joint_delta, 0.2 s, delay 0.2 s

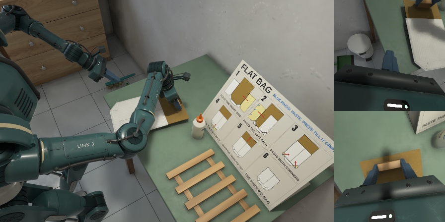R joints 65 8 -70 61 42 -82 -117, 620 -57 45, 35 -8 -93, -23 -97 0, 59. L joints 50 64 -79 125 28 -44 -131, 451 173 57, 61 -36 -71, -50 -86 0, 0. Torso joints 389. Base. Camera 239 -613 837, 32 53 -79, 86 -51 1

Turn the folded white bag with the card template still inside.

R482523514554464410683490 B500500500
